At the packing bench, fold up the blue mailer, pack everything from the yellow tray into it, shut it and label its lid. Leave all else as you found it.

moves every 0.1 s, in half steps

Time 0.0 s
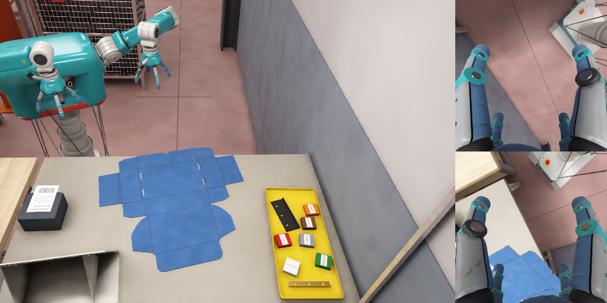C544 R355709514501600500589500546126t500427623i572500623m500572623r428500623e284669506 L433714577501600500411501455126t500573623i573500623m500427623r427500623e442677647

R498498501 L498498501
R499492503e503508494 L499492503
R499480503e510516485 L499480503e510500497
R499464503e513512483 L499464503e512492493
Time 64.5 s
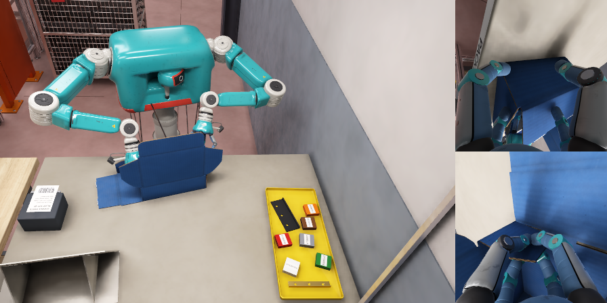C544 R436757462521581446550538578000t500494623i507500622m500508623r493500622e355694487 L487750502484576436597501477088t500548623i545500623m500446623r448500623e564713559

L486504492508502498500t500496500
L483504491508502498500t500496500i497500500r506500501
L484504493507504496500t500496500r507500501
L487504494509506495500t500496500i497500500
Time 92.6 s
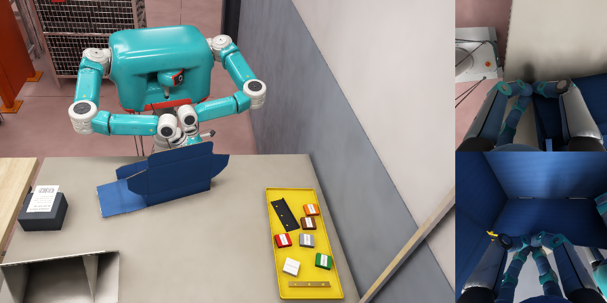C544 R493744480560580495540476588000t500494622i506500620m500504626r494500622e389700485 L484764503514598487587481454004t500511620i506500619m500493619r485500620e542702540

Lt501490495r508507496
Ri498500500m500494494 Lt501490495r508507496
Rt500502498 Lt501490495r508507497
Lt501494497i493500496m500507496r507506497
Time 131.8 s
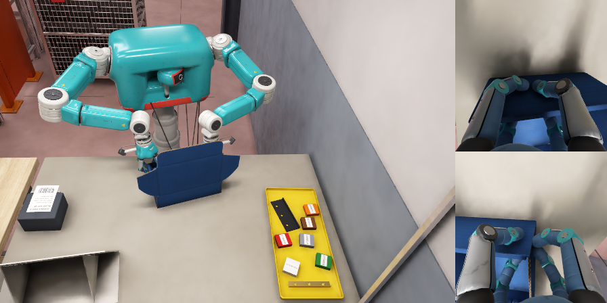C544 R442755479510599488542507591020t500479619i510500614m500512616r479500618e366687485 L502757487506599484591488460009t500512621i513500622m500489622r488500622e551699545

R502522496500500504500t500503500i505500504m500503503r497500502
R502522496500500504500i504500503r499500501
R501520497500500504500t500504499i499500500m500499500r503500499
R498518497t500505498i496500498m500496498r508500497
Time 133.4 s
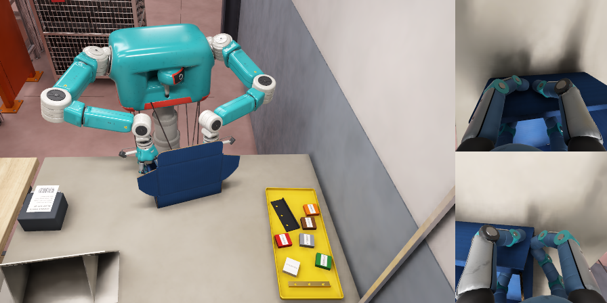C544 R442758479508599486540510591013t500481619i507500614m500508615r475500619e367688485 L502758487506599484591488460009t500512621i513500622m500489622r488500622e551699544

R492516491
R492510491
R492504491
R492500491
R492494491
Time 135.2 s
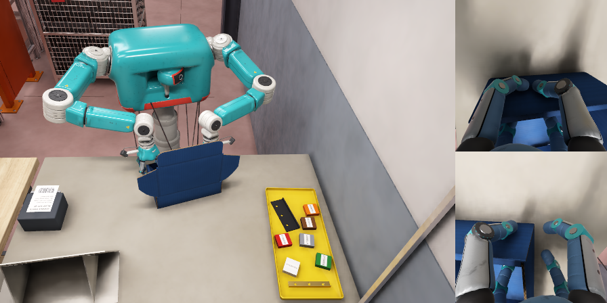C544 R443758479506599487541509591052t500466624i532500623m500531623r466500624e369687484 L502758486505599484591489460009t500512621i513500622m500489622r488500622e551699544

R504502500t500497500i505500500m500506500r491500500
R504504500t500497500i504500500m500504500r493500500
R504508500t500497500i504500500m500504500r494500500
R503512498
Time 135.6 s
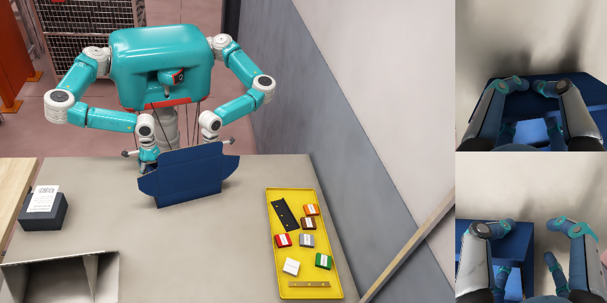C544 R444759479506599487541510590060t500463623i536500623m500536623r458500624e370688484 L502758486505599484591489460009t500512621i513500622m500489622r488500622e551699544

Rr499500500
R502504499r501500500
Rr503500500
Rr504500500
Rt500501500i499500500r500500499
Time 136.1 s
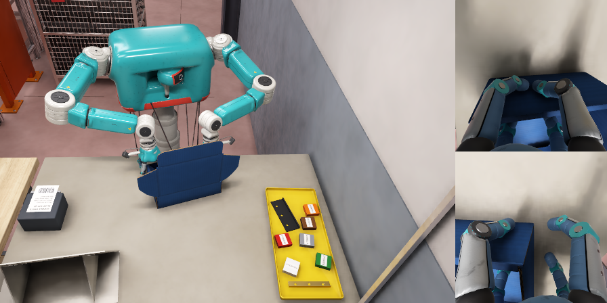C544 R444760479506599487542510590061t500463623i537500623m500537623r458500624e371689484 L502758486505599484591489460009t500512621i513500622m500489622r488500622e551699544

R498500497t500507498i490500498m500491498r509500498
R496502493
R496502493500498500500t500506499i491500498m500491499r510500499
R496502493t500506499i494500499m500493499r509500499
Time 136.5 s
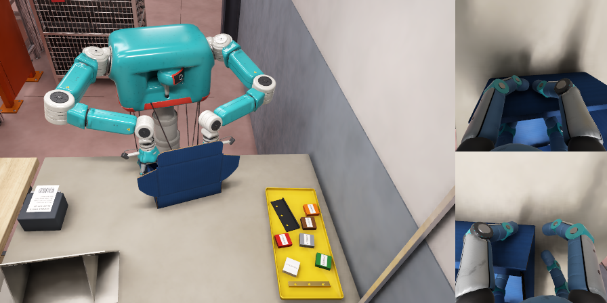C544 R443760479506599487541510591046t500469622i528500621m500529621r463500622e370689484 L502758486505599484591489460009t500512621i513500622m500489622r488500622e551699544

R495502496t500507499i494500499m500493499r510500499
R495502496t500508498i492500498m500492498r511500498
R496502498t500507499i492500498m500492498r512500498
R496500498t500507499i491500498m500492498r513500497
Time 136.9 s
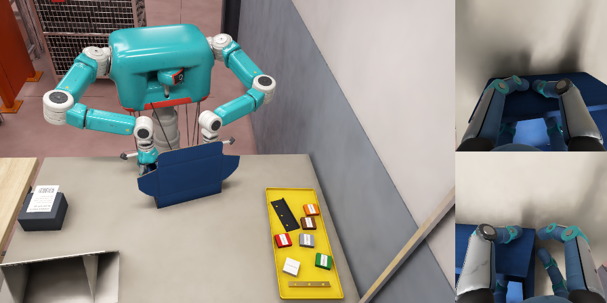C544 R442761478506599487541510591031t500476621i520500620m500520620r471500622e369689484 L502758486505599484591489460009t500512621i513500622m500489622r488500622e551699544

R496500498t500508499i492500498m500492498r513500497
Rt500509497i492500497m500491497r513500496
R495500496t500510497i492500497m500491497r516500495
Rt500511496i492500497m500492497r518500494
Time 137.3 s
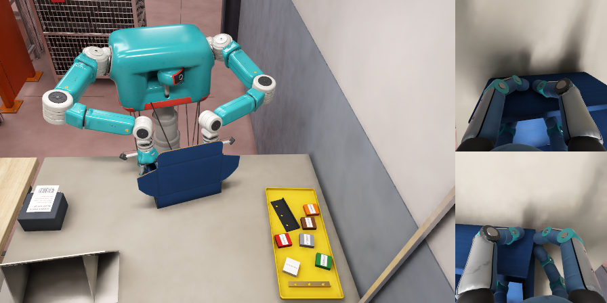C544 R442760478506599487540509591021t500479622i513500618m500513618r472500622e369689484 L502758486505599484591489460009t500512621i513500622m500489622r488500622e551699544

R494500497t500512496i492500497m500492497r519500493
R492498495t500512495i491500496m500491496r521500492
Rt500512494i490500495m500491495r523500491
R492498495t500512493i490500494m500490494r524500489
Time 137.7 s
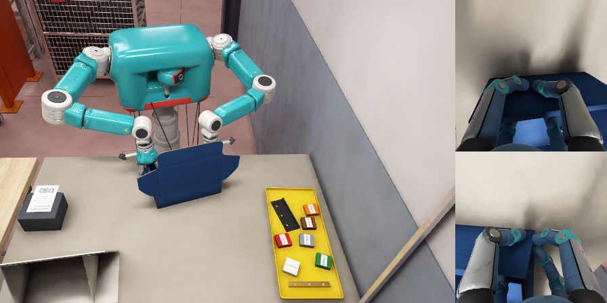C544 R442760478506599487540509591017t500482621i511500618m500511618r471500623e368689484 L501758486505599484591489460009t500512621i513500622m500489622r488500622e551699544

R492498495t500512493i489500493m500489493r525500488
R491498493499502503500t500512493i488500492m500489493r527500487
Rt500512494m500489493r528500487
Rt500512493i488500492m500488492r528500486
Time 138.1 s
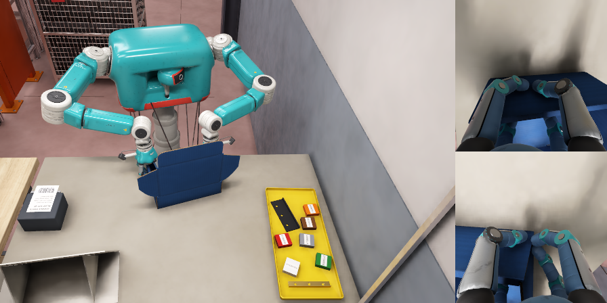C544 R441760478506599487540509591012t500484620i509500617m500509617r472500622e367689485 L501758486505599484591489461009t500512621i513500622m500489622r489500622e551699544

Rt500512493i487500491m500487492r530500485
Rt500513493i487500491
Rt500513492i486500490m500486491r531500484
Rt500513492i486500489m500486490r530500483
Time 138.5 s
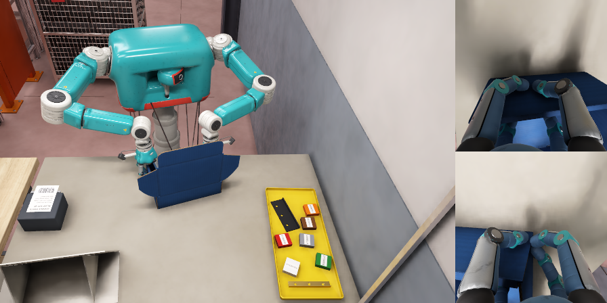C544 R441760478506599487540509591009t500486619i508500617m500508616r477500621e367689485 L501758486505599484591489461009t500512621i513500622m500489622r489500622e551699544

Rt500513492i485500489m500485490r529500483
Rt500514491i485500488m500485489
Ri484500488m500485489r525500484
R501496495501500497500t500516491i481500487m500481487r523500486
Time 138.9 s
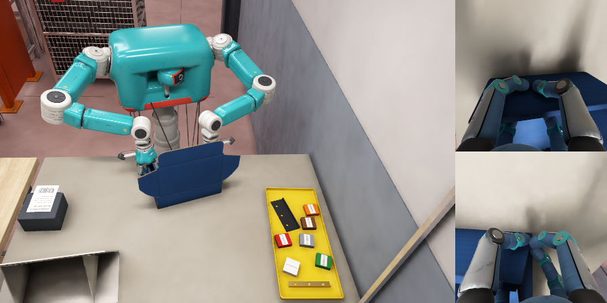C544 R440760478506599487540509591005t500489618i506500615m500507616r486500617e367689485 L501758486505599484591489461009t500512621i513500622m500489622r489500622e551699544

R501496495503500494500t500517490i481500486m500480486r524500485
R500496496505502488500t500517489i480500484m500479484r525500483
R500498496506502483500t500518488i479500483m500478482r526500481
R500498496505502481500
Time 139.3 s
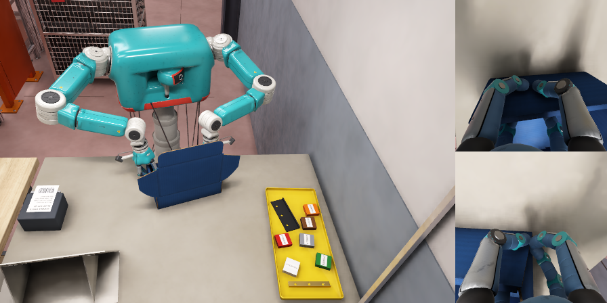C544 R440760478516598492541501591003t500490618i506500616m500506617r486500619e362690485 L501758486505599484591489461009t500512621i513500622m500489622r489500622e551699544

R500498496505500481500t500517488
R500498496506500483500
R501498495505502485500
R501498495504502491500
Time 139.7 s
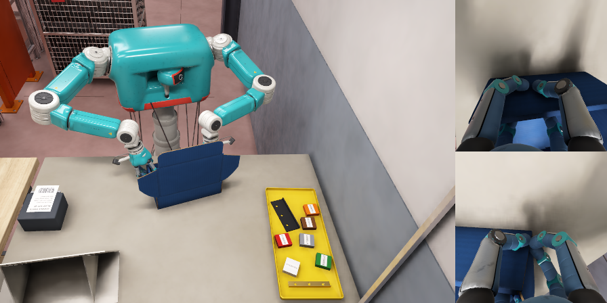C544 R440760478526596495541493591002t500490618i505500616m500506617r486500619e356692487 L501758486505599484591489461009t500512621i513500622m500489622r489500622e551699544

Rm500479482r527500479
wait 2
L502524503t500487492i479500487m500521486r520500487
L502518503t500501500i499500500m500501500r501500500
L502514503t500501500i501500500m500499500r499500500
